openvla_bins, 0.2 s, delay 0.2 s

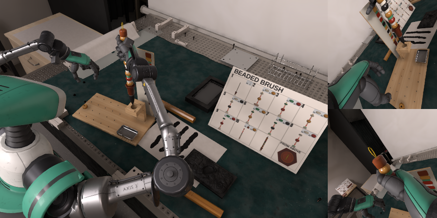R -194 -213 904, -88 -9 47, 39 -71 59, 0, tips 52 84 80, 21 46 76, 6 39 65, -10 35 61, -28 89 109. L -340 -137 1072, 1 69 72, -93 26 -25, 56, tips 15 -11 124, 24 -82 125, 6 -82 125, -10 -40 66, -21 -39 59. Base. Camera 1706, -1 -70 -72

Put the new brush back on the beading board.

128 128 128 128 128 128 0 128 128 128 128 128 128 128 128 128 128 128 128 128 128 128 128 128 128 128 128 128 147 128 128 128 128 128 128 128 128 128 128 128 128 128 128 128 128 128 128
